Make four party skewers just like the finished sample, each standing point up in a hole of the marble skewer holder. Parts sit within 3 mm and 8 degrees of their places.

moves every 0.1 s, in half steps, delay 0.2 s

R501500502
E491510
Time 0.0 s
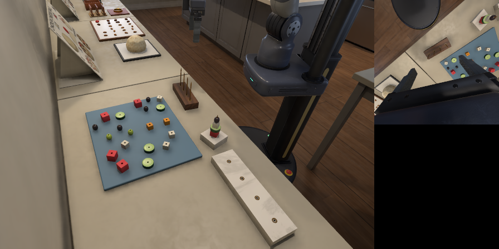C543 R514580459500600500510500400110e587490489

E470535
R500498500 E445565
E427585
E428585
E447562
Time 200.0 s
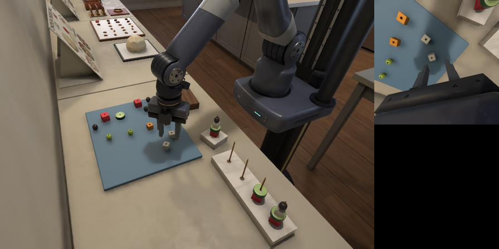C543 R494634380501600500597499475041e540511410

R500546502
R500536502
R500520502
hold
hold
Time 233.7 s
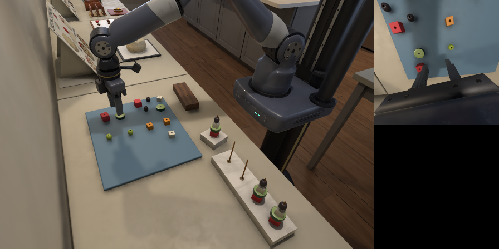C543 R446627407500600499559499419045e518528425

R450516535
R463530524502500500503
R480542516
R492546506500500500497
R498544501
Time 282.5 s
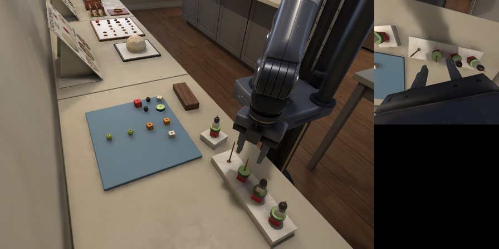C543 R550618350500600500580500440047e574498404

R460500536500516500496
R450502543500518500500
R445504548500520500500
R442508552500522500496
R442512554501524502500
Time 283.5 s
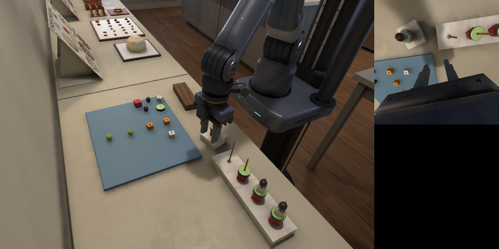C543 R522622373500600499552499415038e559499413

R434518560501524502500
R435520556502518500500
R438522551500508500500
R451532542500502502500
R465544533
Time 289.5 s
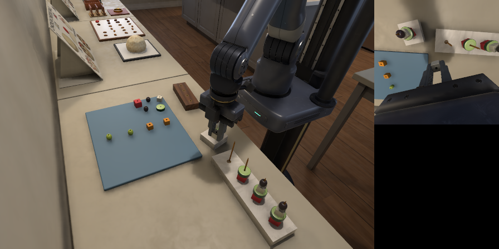C543 R534617364500600500575500434020e568496411

R552484455498488500500
R549494458
R544502463
R537508468
R523518481
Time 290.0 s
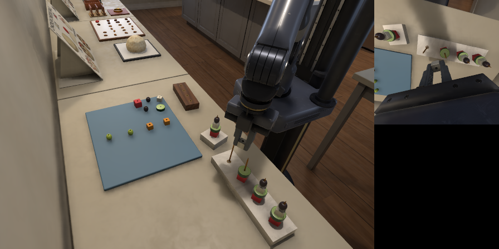C543 R548613352499600500581500441020e575496407

R507524496
R500516502
R499506504
R501502502
hold
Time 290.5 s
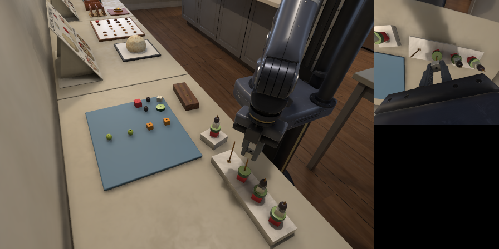C543 R551618349500600499581500441020e574498404

hold
R499498504
hold
hold
hold
hold
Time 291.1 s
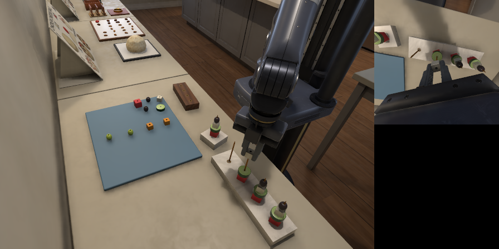C543 R551618349500600499581500441020e574498404

R500500500
hold
R500500500
R500500500
R500502502
R500502502
R500502502
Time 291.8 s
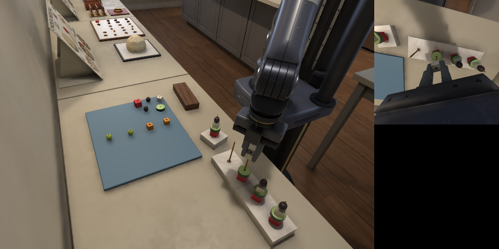C543 R551619349500600499581500441020e574499403

R500504502
R500506502
R501506504
R501506502
R500506502
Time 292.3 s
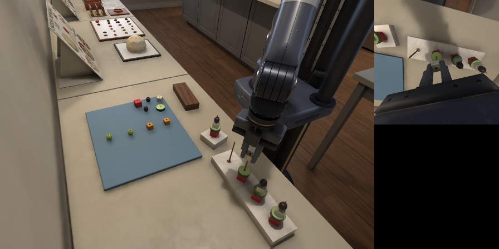C543 R551620349500600499581500441020e574499402

R500508500
R500510500
R500510500
R500508500
R500508502
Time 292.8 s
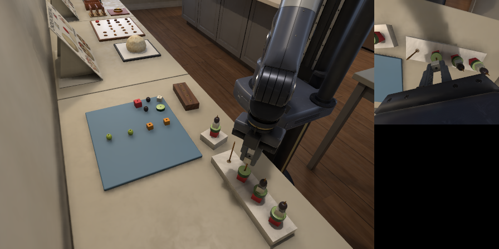C543 R551623349500600499581500441020e573500400

R500510502
R500512502
R500510502
R501510504
R499510504
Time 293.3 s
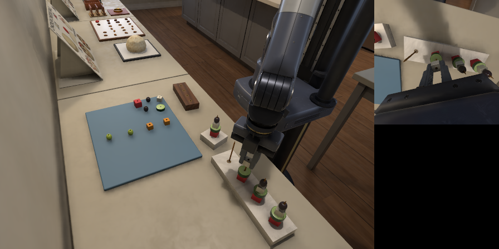C543 R551626348500600499581500441020e572502398

R500510502
R500510502
R501510502
R501510502
R500508500
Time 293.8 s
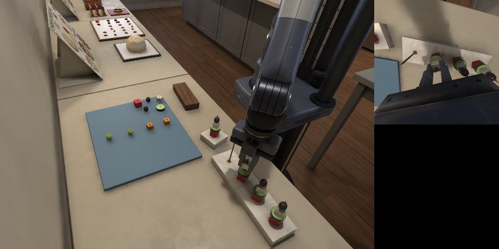C543 R551629349500600499581500441020e571503396

R500506500
hold
hold
R499502504
hold
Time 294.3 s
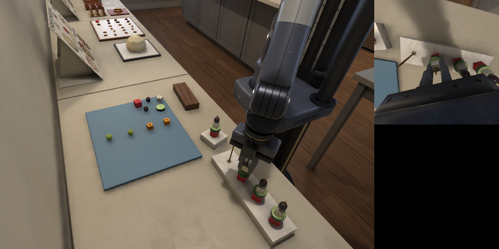C543 R551631348500600499581500441020e571504395

R500502502
R502502500
R500502500
R500502502
R499502504
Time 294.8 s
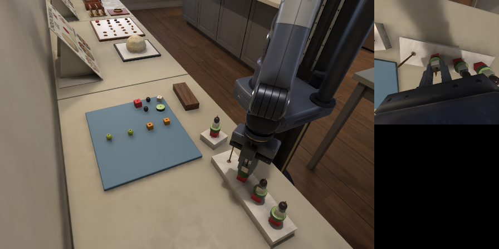C543 R551632348500600499581500441020e571505394

R499502504
R500502502
hold
R500500502
R500502502
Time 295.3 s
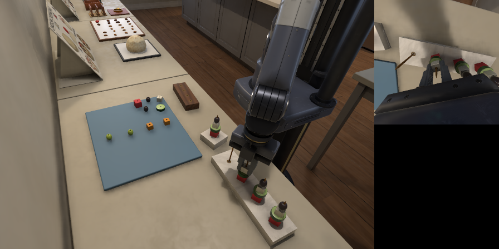C543 R551632348500600499581500441020e570505394

R501504502
R500498502
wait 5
R500500502500500500514
R500500502500500500512
hold
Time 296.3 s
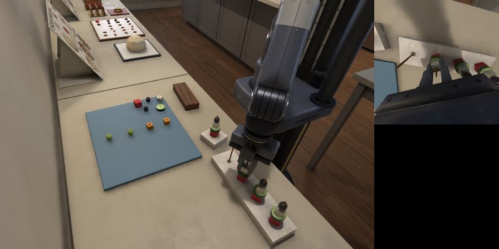C543 R551632348500600499581500441021e570505394

R501498502
R501488502
R500462502
R500438502
R501432502
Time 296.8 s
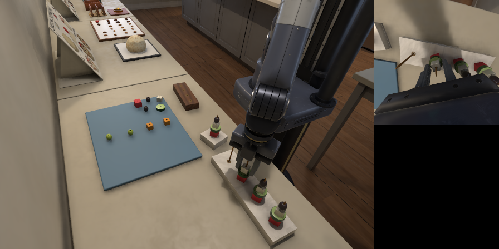C543 R551627348500600499581500441032e571503396

R502440500
R502466500
R500488502
R500498502
hold
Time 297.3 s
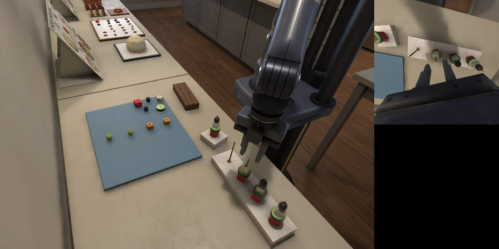C543 R551617348500600499581500441032e575498403

hold
R489498510500502500500
R477496519500504500500
R468494523500504500500
R463494526500504500500
R458494529500506500500
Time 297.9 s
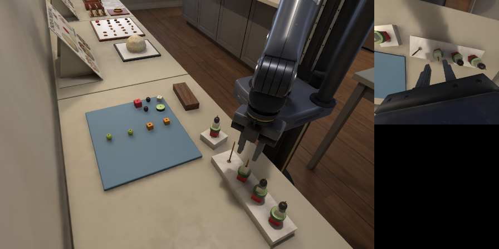C543 R547616351500600500580500439032e573498405

R451492533500506500500
R446490536500506500500
R444492542500508500505
R445496548500508500500
R445502557500508500497
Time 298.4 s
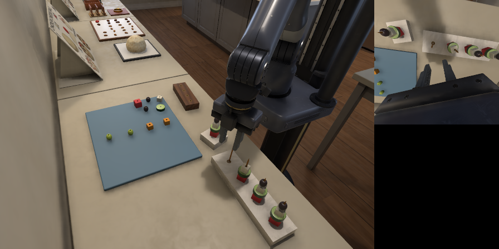C543 R533615360500600499576499435037e568497410

R447506563500508502500
R451510566500508502500
R450512568502508500500
R450512570502508500500
R449512572500510500500
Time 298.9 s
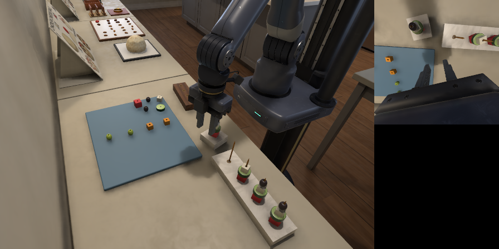C543 R520616375500600499571499430034e562497416

R449512576500510500504
R446512579501510502500
R446512579501510502500
R448512580500510500500
R448512578500510500500
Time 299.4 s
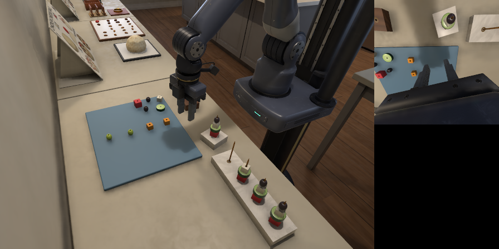C543 R506620396500600499564500423038e554498424

R446512577502510500500
R447514575502508500503
R449514574500508502500
R449512574500508502496
R450512570
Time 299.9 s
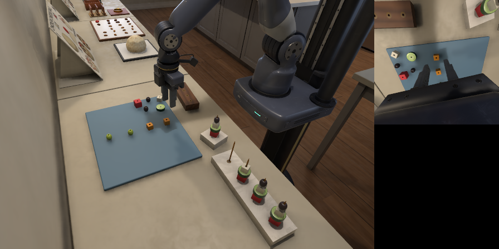C543 R491624417501600499557499418041e544502432

R450514568
R451512564502500500500
R454510561
R460514556
R465522551
